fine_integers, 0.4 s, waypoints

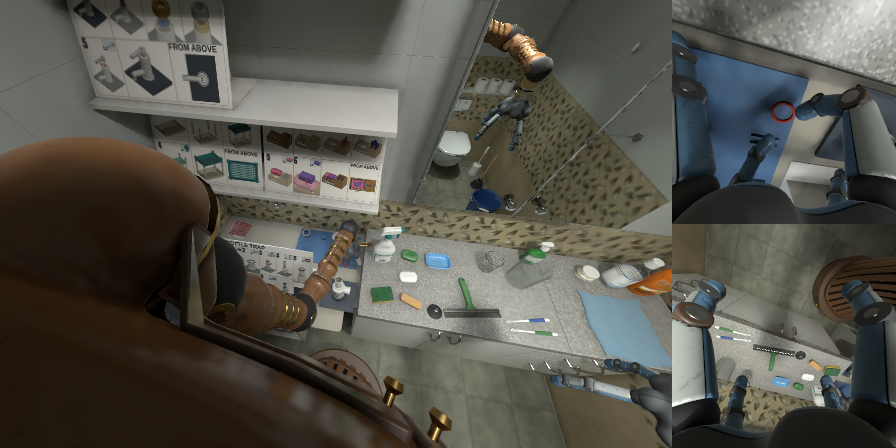R 388 -507 478, 0 0 -100, 0 100 0, 195, tips 0 -110 179, 109 0 179, 0 109 179, -109 0 179. L 578 287 47, -2 0 -100, -13 -99 0, 46, tips 0 34 165, 142 0 161, 0 -32 162, -144 0 160. Base. Head 33 54. Camera 96 36 1122, 49 32 -81, 54 -84 0
38842,-50653,47798,-18,-31395,-32,19540,0,-10958,17893,10938,-10,17899,1,10938,17899,-10938,-10,17899,57751,28720,4744,-31325,1994,348,4636,0,3400,16523,14210,-9,16107,-31,-3195,16226,-14391,16,15954,0,0,0,5743,9439

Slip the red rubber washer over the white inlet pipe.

38858,-50657,47791,-18,-31404,-17,19540,0,-10956,17894,10935,-12,17901,1,10935,17901,-10934,-12,17901,57694,28709,930,-31325,1994,343,4761,0,3395,16326,14565,1,15717,-31,-3373,16300,-14611,23,15792,-2,-2,0,5739,9438
